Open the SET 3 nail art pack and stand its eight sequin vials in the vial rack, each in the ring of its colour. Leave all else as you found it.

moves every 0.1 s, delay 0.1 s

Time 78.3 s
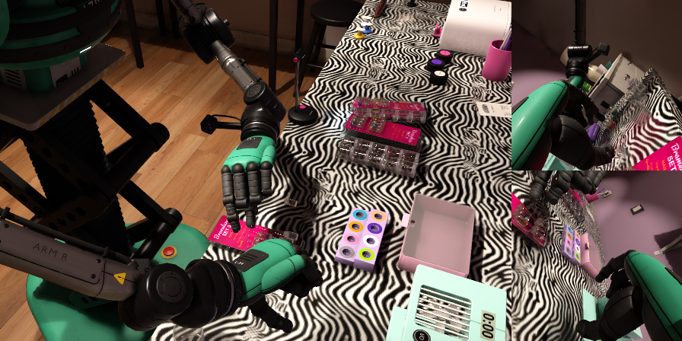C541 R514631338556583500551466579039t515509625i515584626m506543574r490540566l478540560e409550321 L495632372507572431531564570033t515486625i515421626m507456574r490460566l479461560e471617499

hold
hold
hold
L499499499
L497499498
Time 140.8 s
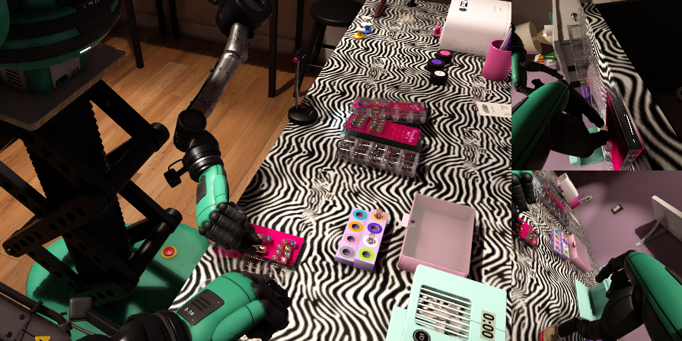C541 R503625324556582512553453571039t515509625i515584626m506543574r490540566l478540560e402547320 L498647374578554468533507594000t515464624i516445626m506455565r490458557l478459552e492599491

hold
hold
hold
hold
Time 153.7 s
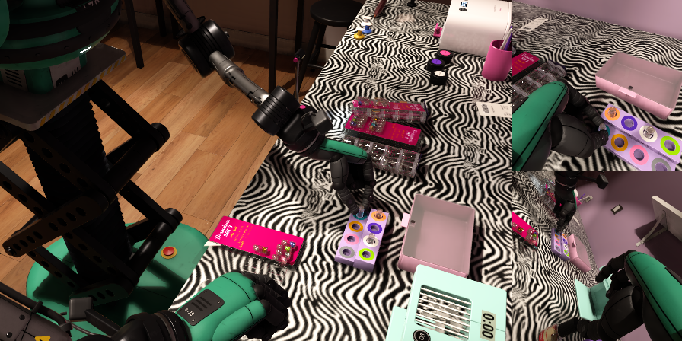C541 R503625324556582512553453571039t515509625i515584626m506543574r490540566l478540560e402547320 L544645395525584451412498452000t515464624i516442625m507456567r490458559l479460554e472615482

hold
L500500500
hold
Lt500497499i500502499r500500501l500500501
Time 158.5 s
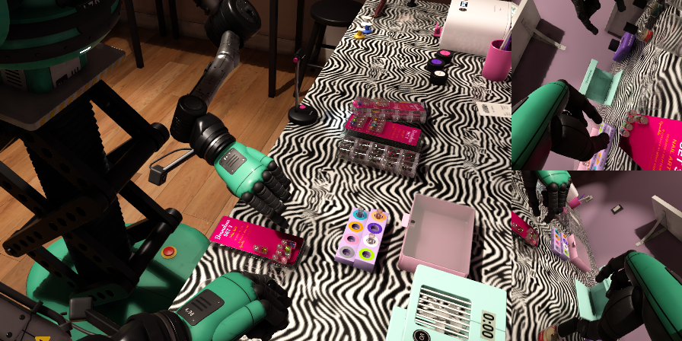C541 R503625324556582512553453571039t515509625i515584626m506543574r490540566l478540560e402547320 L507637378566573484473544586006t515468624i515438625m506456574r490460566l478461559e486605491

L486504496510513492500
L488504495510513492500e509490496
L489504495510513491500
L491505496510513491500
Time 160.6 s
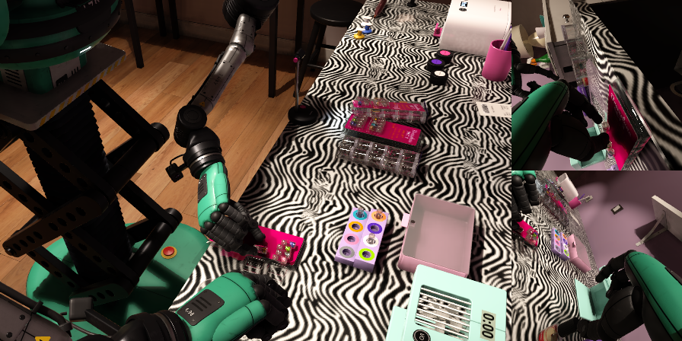C541 R503625324556582512553453571039t515509625i515584626m506543574r490540566l478540560e402547320 L499646375579555471534500594006t515468624i515438625m506456574r490460566l478461559e495593488

L500502503
L501500503
L501500502
L501499502
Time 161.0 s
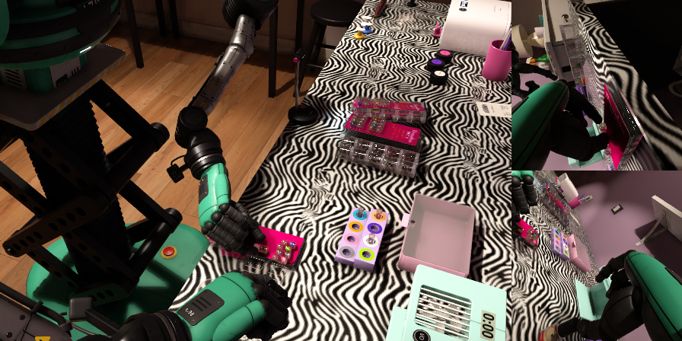C541 R503625324556582512553453571039t515509625i515584626m506543574r490540566l478540560e402547320 L499647376579555471534500594006t515468624i515438625m506456574r490460566l478461559e495593489

L501500502
hold
L500501500
hold
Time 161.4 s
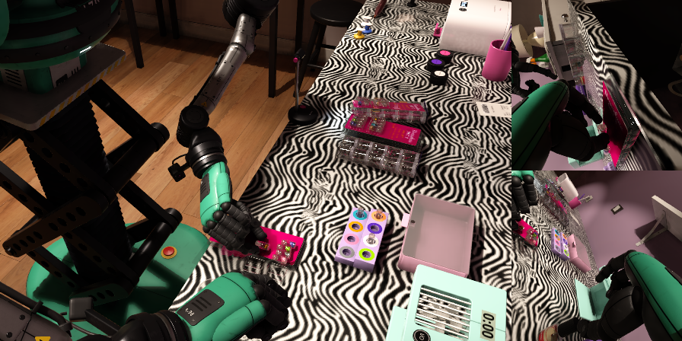C541 R503625324556582512553453571039t515509625i515584626m506543574r490540566l478540560e402547320 L499647376579555471534500594006t515468624i515438625m506456574r490460566l478461559e495593489

L500500500
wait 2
Lt500495500i500504500
hold
Li500505500
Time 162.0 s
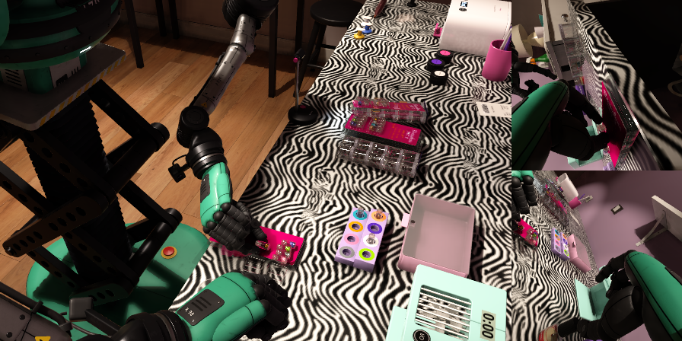C541 R503625324556582512553453571039t515509625i515584626m506543574r490540566l478540560e402547320 L499648376579555471534500594003t515466624i516440625m506456574r490460566l478461559e495593489

Lt500496500i500505500
Lt501497499i501504499
Lt501494498i501506498m500500497r500500497l501499498
hold
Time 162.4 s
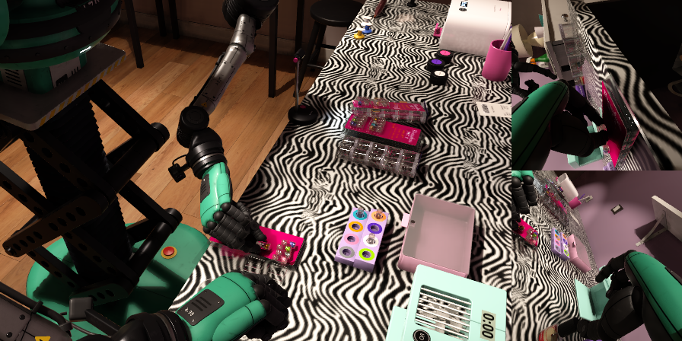C541 R503625324556582512553453571039t515509625i515584626m506543574r490540566l478540560e402547320 L499648376579555471534500594000t515464625i516442626m506456574r490460566l478461559e495593489

Lt501491498i501507498m501500497l501500497
Lm501500497r500500497l500500498
Lm500500497l500500498
L500499500m500500497r500500497l500500498
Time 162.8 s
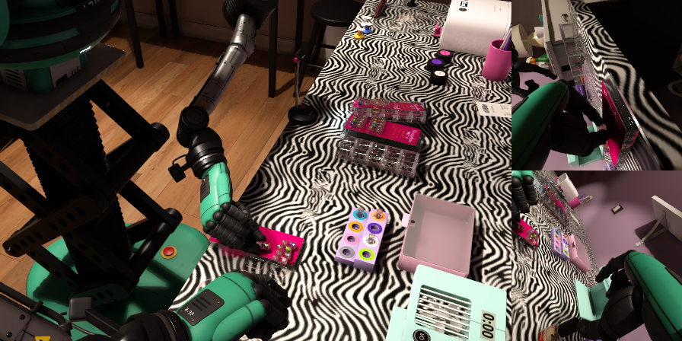C541 R503625324556582512553453571039t515509625i515584626m506543574r490540566l478540560e402547320 L499648376579555471534500594000t515463625i516443626m507456569r491460561l479460556e495593489

L500498500
L500496500t500493498m500500497r499499498l500499498
L500494500
L499493500t500494498
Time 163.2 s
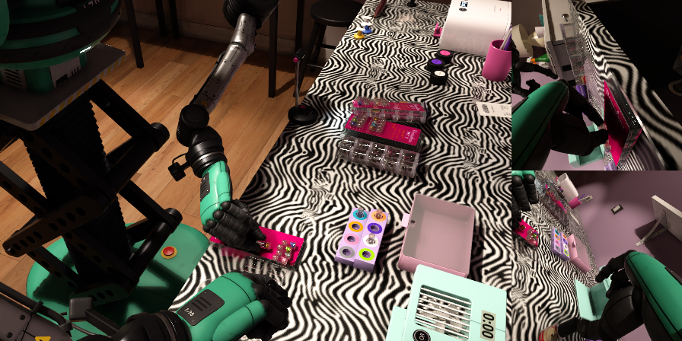C541 R503625324556582512553453571039t515509625i515584626m506543574r490540566l478540560e402547320 L499646376579555471534500594000t515463625i516443626m507456566r490459559l479459553e496592489

L499492500t501495498i501505498r500499500
L500494500m500500501r500499501l500500501
Lm500500502
Lt500495499r500500501
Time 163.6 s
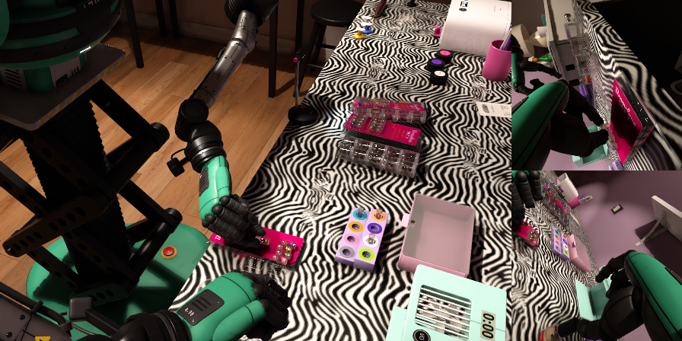C541 R503625324556582512553453571039t515509625i515584626m506543574r490540566l478540560e402547320 L499644376579555471534500594000t515463624i516443625m507456567r490458559l478459554e496591489

hold
hold
L500496501498497502500
L501493501495494504500
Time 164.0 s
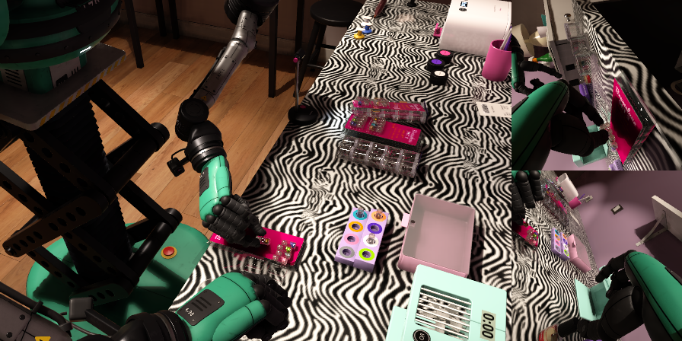C541 R503625324556582512553453571039t515509625i515584626m506543574r490540566l478540560e402547320 L499644376579555472533501594000t515463625i516443625m507456568r490459560l478459554e496592490

L503492501493491507500
L505493501491489509500e496508503
L507493501490488510500
L508493501490487510500
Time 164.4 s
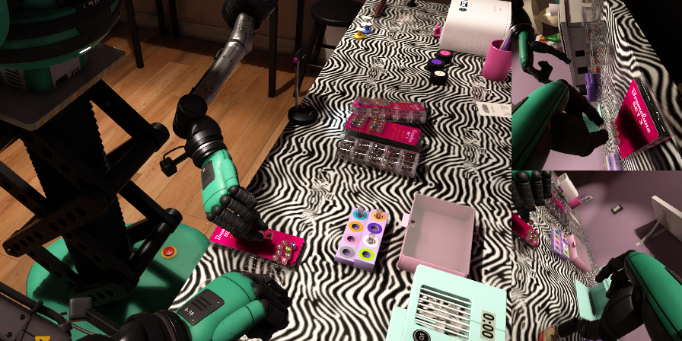C541 R503625324556582512553453571039t515509625i515584626m506543574r490540566l478540560e402547320 L501641377576560476520514597000t515463625i516443625m507456568r490459560l478459554e495594491

L509493502490487509500
L510494502490487509500
L512495503490487510500
L513495502490488510500
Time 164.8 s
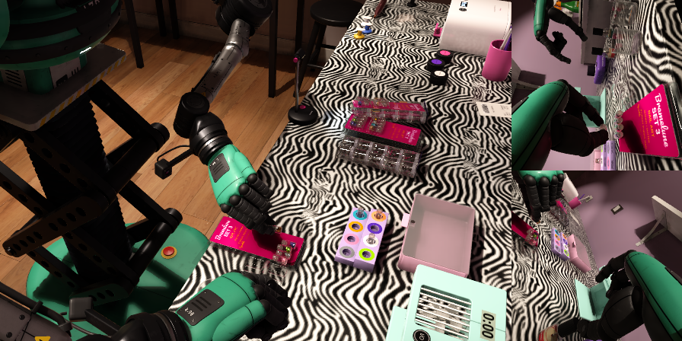C541 R503625324556582512553453571039t515509625i515584626m506543574r490540566l478540560e402547320 L505639378571568480498530595000t515463625i516443625m507456568r490459560l478459554e492599492

L514495503490488509500
L514495504490487509500
L515495504490487510500e496504501
L515496504491487510500
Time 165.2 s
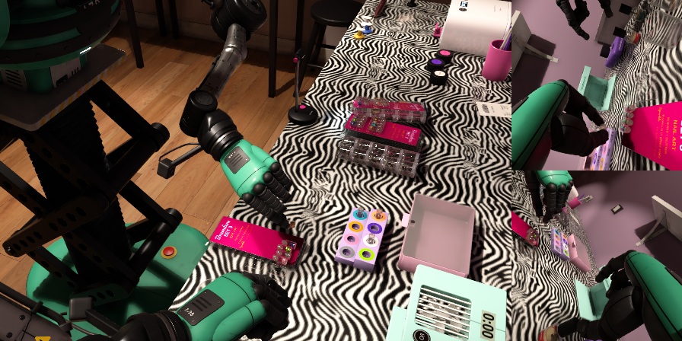C541 R503625324556582512553453571039t515509625i515584626m506543574r490540566l478540560e402547320 L510637380564575482476542588000t515463625i516443625m507456568r490459560l478459554e489603494

L516496504491488510500
L516498504490488510500
L518497504490487509500
L517498504490487509500
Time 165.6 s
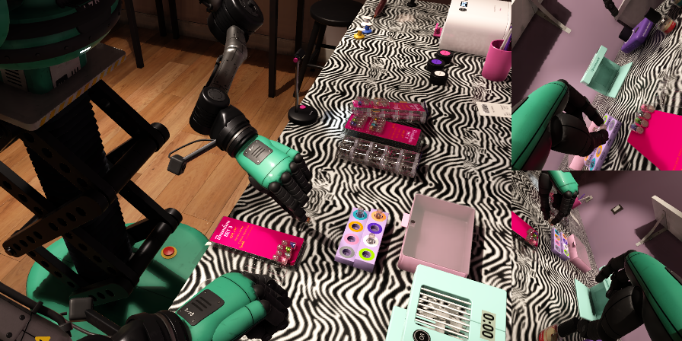C541 R503625324556582512553453571039t515509625i515584626m506543574r490540566l478540560e402547320 L518636382555582482452549573000t515463625i516443625m507456568r490459560l478459554e486605494

L517497504490487509500
L517498505490487510500
L517498505490488510500
L516499505491488510500
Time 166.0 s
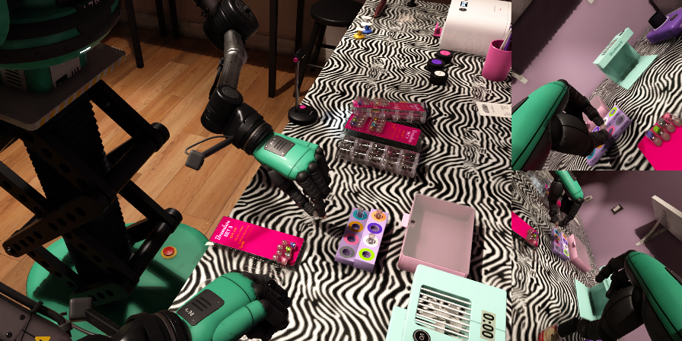C541 R503625324556582512553453571039t515509625i515584626m506543574r490540566l478540560e402547320 L525636384546586478433550554000t515463625i516443625m507456568r490459560l478459554e484607493

L516499504491487509500e498502496
L516499504490487509500
L516500505490487510500
L515501505490487510500
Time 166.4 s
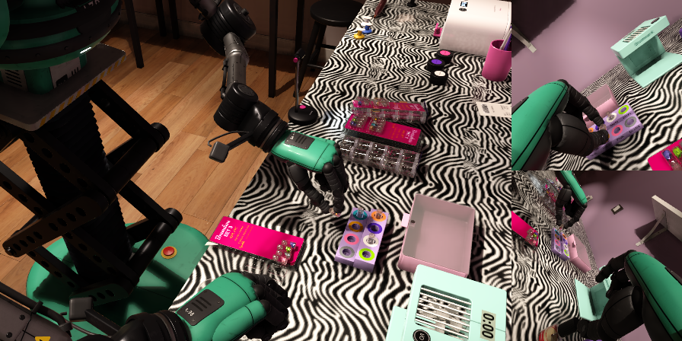C541 R503625324556582512553453571039t515509625i515584626m506543574r490540566l478540560e402547320 L531636385540588474419547536000t515463625i516443625m507456568r490459560l478459554e483608492

L514501504490487510500
L513501504490488510500
L512502504491488510500
L511502504491487509500t501494498i500504499r500500501
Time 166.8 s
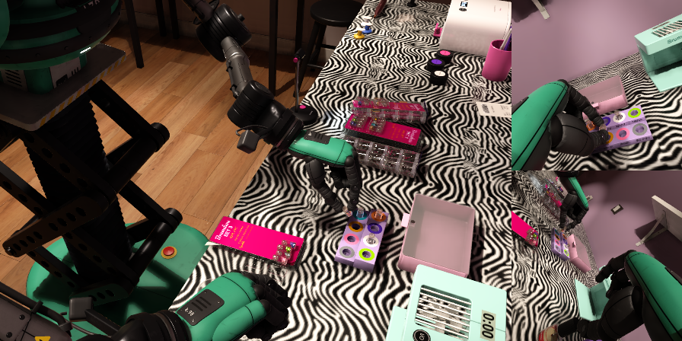C541 R503625324556582512553453571039t515509625i515584626m506543574r490540566l478540560e402547320 L537637387531589467407536511000t515463625i516443625m507456568r490459560l478459554e480611489

L510502503490487509500
L508503503490487510500
L507503503490487510500e496501493
L506503503490488510500
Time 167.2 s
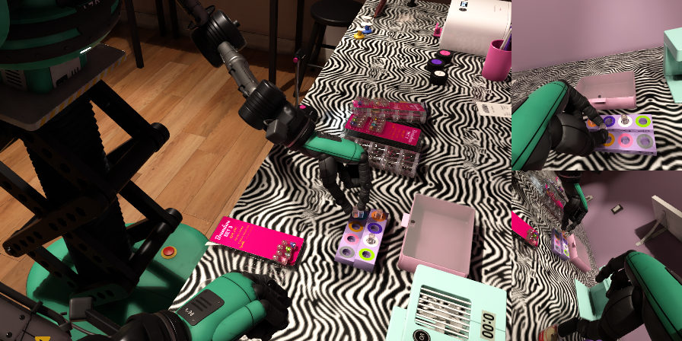C541 R503625324556582512553453571039t515509625i515584626m506543574r490540566l478540560e402547320 L540638388525588459403522488000t516462624i516442626m507456568r490459561l478459554e478612486

L505503502491488509500
L503505502491488509500
L501505501492489508500
L500505501494492507500
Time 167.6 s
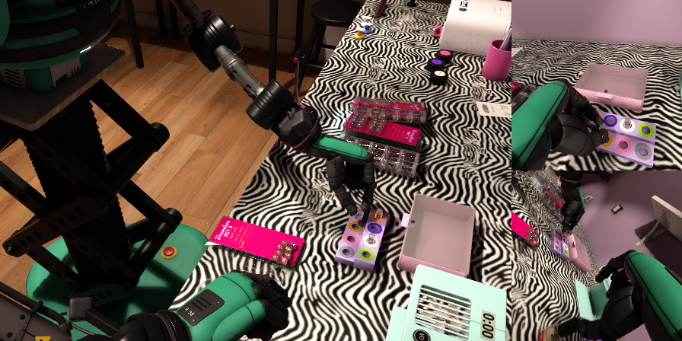C541 R503625324556582512553453571039t515509625i515584626m506543574r490540566l478540560e402547320 L541639388522585452404508472000t516462624i516442626m507456568r490459561l478459554e476613484

L500506500497495504500
L500507500499498501500
L500504500
hold
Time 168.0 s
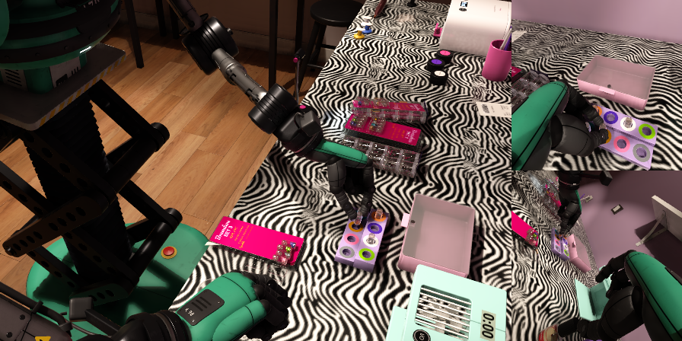C541 R503625324556582512553453571039t515509625i515584626m506543574r490540566l478540560e402547320 L541642388521584449406503466000t516462624i516442626m507456568r490459561l478459554e474614482

hold
L498501499t499496499i501506499
L498502499
L498503499
L499503499
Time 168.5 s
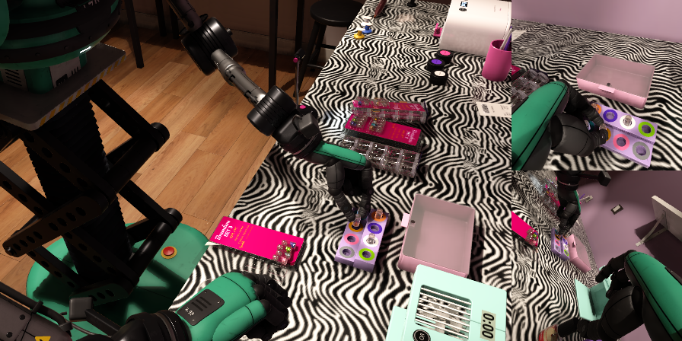C541 R503625324556582512553453571039t515509625i515584626m506543574r490540566l478540560e402547320 L541643388521584450406503466000t515463624i516442626m507456568r490459561l478459554e474614482

L499504499
L500504500
L500504500
L500504501
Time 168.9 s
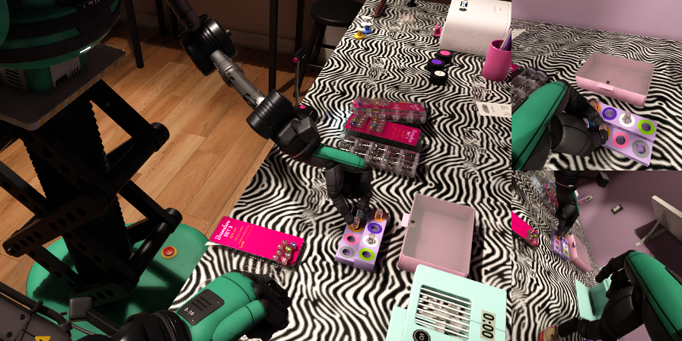C541 R503625324556582512553453571039t515509625i515584626m506543574r490540566l478540560e402546320 L541644388521584449406503466000t515463625i516442626m507456568r490459561l478459554e473614482

L499504500
Lt501494498i501506498
Lr500500499
Lt500494498i501508497m500500499
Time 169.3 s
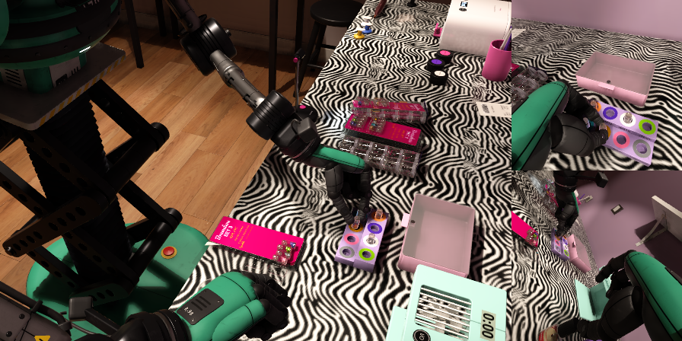C541 R503625324556582512553453571039t515509625i515584626m506543574r490540566l478540560e402547320 L541644388521584449406503466000t515463624i516442626m507456568r490459561l478459554e473614482

Lr500499498l501500499
Lm500500498
hold
hold
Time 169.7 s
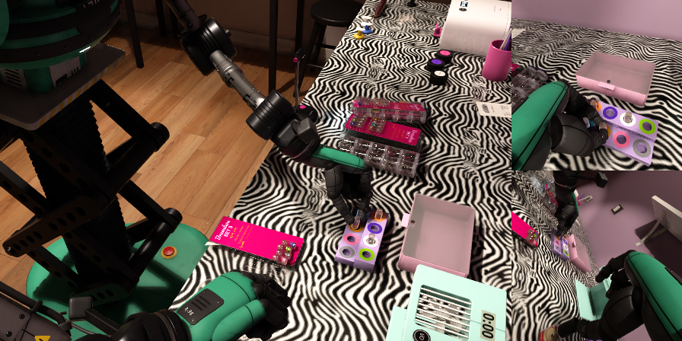C541 R503625324556582512553453571039t515509625i515584626m506543574r490540566l478540560e402547320 L541644388521584449406503466000t516462624i516442626m507456567r490458559l479459554e473614482

L500500500
L500498500
L500498499
L500497499t500495499i501507498
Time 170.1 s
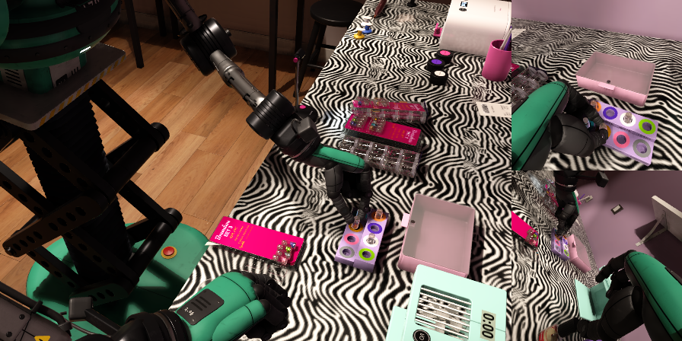C541 R503625324556582512553453571039t515509625i515584626m506543574r490540566l478540560e402547320 L541644388521584449406503466000t515462624i516442626m507456566r490458559l479459553e473614482

Lt500496499i501506498m500500501
Lr500501501l500500501
Li501505499
Lt500494498m500500501
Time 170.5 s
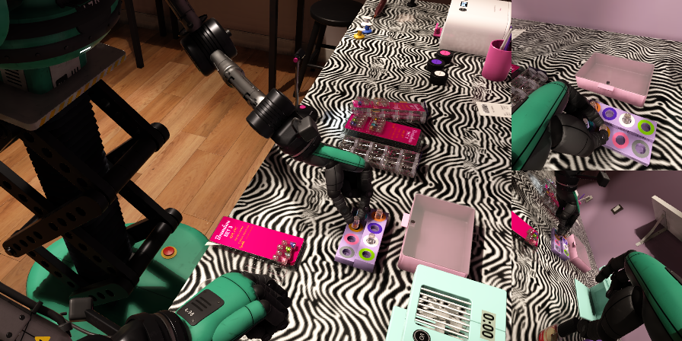C541 R503625324556582512553453571039t515509625i515584626m506543574r490540566l478540560e402547320 L541643388521584450406503466000t515464625i516443625m507456567r490458559l479459554e473614482

L501500500
hold
L502499500
hold
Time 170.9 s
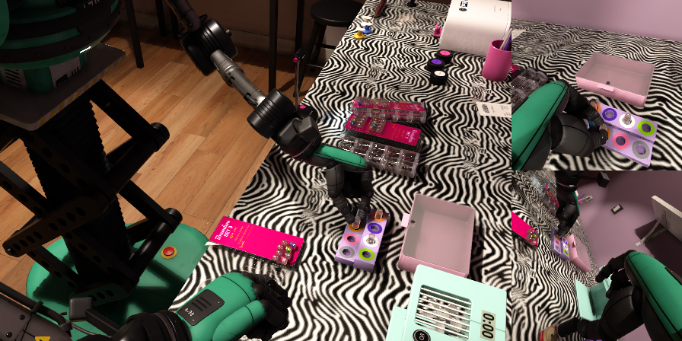C541 R503625324556582512553453571039t515509625i515584626m506543574r490540566l478540560e402547320 L541643388521584450406503466000t515463624i516442626m507456567r490459560l479459554e473614481

L501500500
L500502500
L499502500
hold
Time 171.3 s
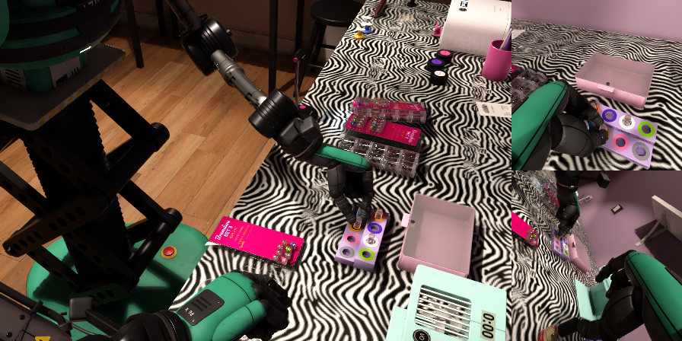C541 R503625324556582512553453571039t515509625i515584626m506543574r490540566l478540560e402547320 L542644388521584449406503466000t515463624i516442626m507456567r490459560l479459554e473614481

hold
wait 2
L500501500
hold
L500501501
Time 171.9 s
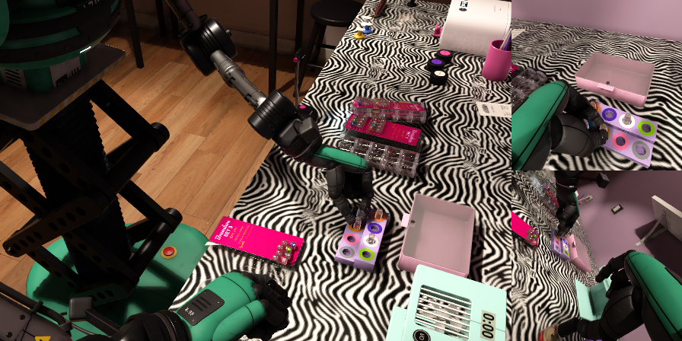C541 R503625324556582512553453571039t515509625i515584626m506543574r490540566l478540560e402547320 L541644388521584449406503466000t515463624i516442626m507456567r490459560l479459554e473614481

hold
hold
hold
hold
L500500500t501494499i501507498
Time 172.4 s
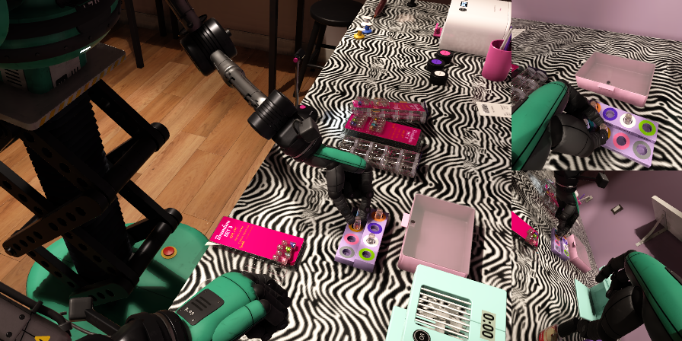C541 R503625324556582512553453571039t515509625i515584626m506543574r490540566l478540560e402547320 L541644388521584449406503466000t515463624i516442626m507456567r490459560l479459554e473614482

L500500501i501508497m500500499
Lt501493498r500499499l500500499
Lt501495498i501505498
L499501500l501500500
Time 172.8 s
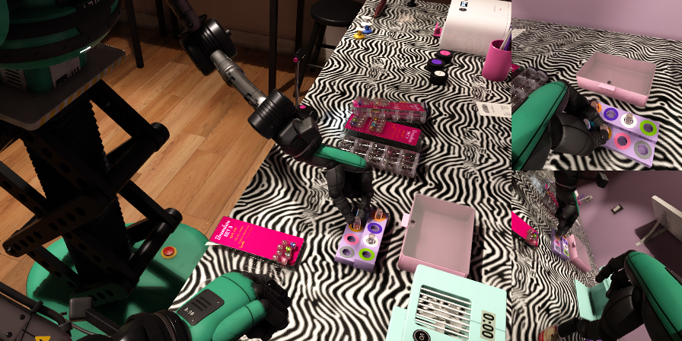C541 R503625324556582512553453571039t515509625i515584626m506543574r490540566l478540560e402547320 L541644388521584450406503466000t515463625i516443625m507456567r490458559l478459554e473614482

Lm500500501r500500501
hold
hold
L500498499
L500497499
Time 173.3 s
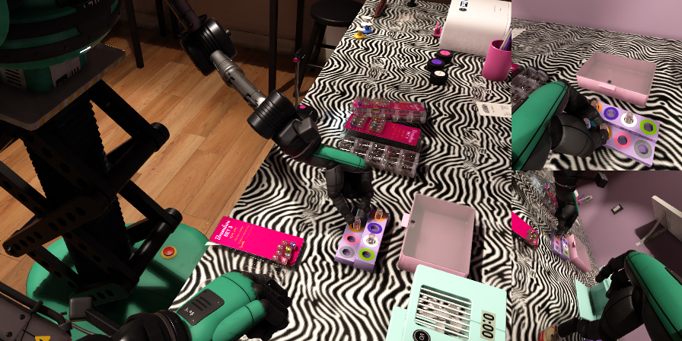C541 R503625324556582512553453571039t515509625i515584626m506543574r490540566l478540560e402547320 L541644388521584449406503466000t516463624i516443626m507456568r490458560l479459554e473614482

L500497500
L499497501
L499499501
hold
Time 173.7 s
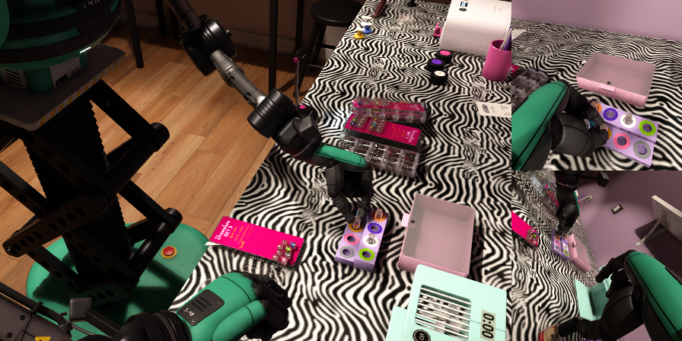C541 R503625324556582512553453571039t515509625i515584626m506543574r490540566l478540560e402547320 L541643388521584449406503466000t516463624i516443626m507456568r490458560l479459554e473614482

hold
hold
L499501500
hold
L499502501
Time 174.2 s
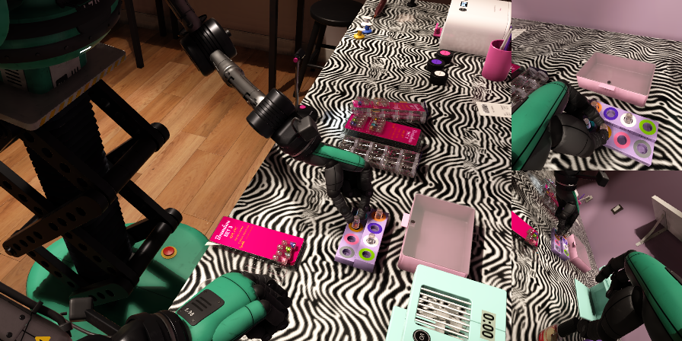C541 R503625324556582512553453571039t515509625i515584626m506543574r490540566l478540560e402547320 L541644388521584450406503466000t516463624i516443626m507456568r490458560l479459554e473615482

L500502500
L500503500
L500503500
hold
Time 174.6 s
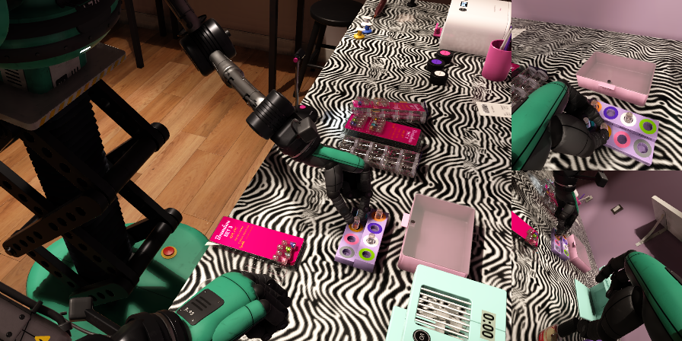C541 R503625324556582512553453571039t515509625i515584626m506543574r490540566l478540560e402546320 L541644388521584449406503466000t516463624i516442626m507456568r490458560l479459554e473615482

hold
hold
L499500501t499495499i501507498e503499502
L499498501
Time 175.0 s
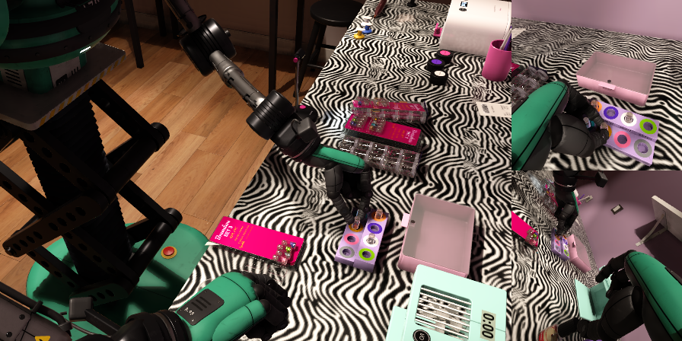C541 R503625324556582512553453571039t515509625i515584626m506543574r490540566l478540560e402547320 L541644388521584449406503466000t516463624i516442626m507456568r490458560l479459554e473614482

L500497500t499494499i501508498m500500499r500500499
Lm500500498l500500499
L501499500t500495498i500505498m500500499
L501500500l499500500
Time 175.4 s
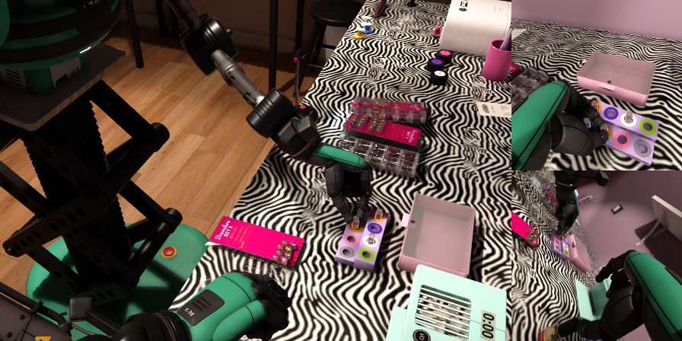C541 R503625324556582512553453571039t515509625i515584626m506543574r490540566l478540560e402547320 L541644388521584450406503466000t515463625i517444626m507456566r490458559l479459554e474614482

Lm500500501r500500501l500500501
hold
hold
hold
L501499500
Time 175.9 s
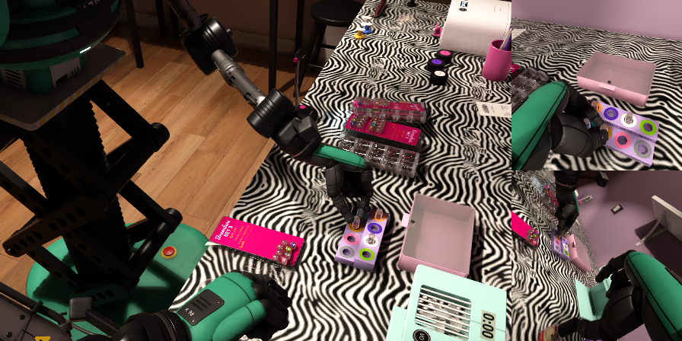C541 R503625324556582512553453571039t515509625i515584626m506543574r490540566l478540560e402547320 L541644388521584450406503466000t515463624i516443625m507456567r490458560l479459554e474614482

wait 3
L499500500
hold
L500501500
L500501500
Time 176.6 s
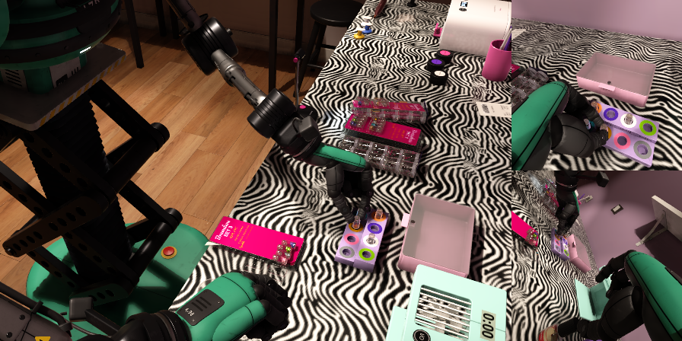C541 R503625324556582512553453571039t515509625i515584626m506543574r490540566l478540560e402547320 L541644388521584450406503466000t515463624i516443625m507456567r490458560l479459554e474614482

L500502500
hold
L499501501
hold
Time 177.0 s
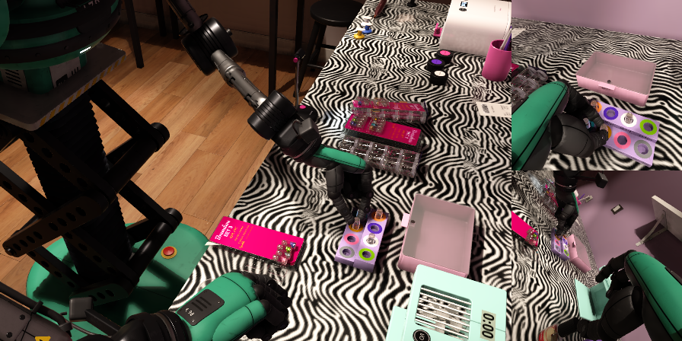C541 R503625324556582512553453571039t515509625i515584626m506543574r490540566l478540560e402547320 L541645388521584450406503466000t515463624i516443625m507456567r490458560l479459554e473614482

hold
hold
L501500500
L501501500
